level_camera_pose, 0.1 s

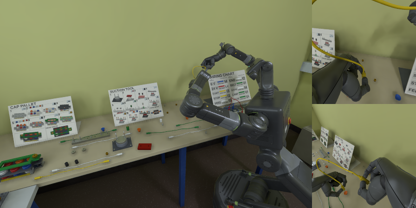R 368 337 1192, -45 77 -46, -72 0 70, 1, tips 18 35 107, 19 57 108, 7 45 62, -10 43 56, -22 42 51. L 296 465 1116, 40 82 42, 72 0 -69, 2, tips 18 -34 106, 18 -56 108, 6 -44 63, -10 -42 56, -22 -42 51. Base. Camera 1496, -3 46 89, 100 6 0
R592584548455577454428500570001t500500500i500500500m500500500r500500500l500500500 L574616529540582542572500431002t500500500i500500500m500500500r500500500l500500500 B500500500

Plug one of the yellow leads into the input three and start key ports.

R592596548456576453428500569000t501505498i500495498l501500500 L571605526538583540572500431000t500496498i501506497l501501500
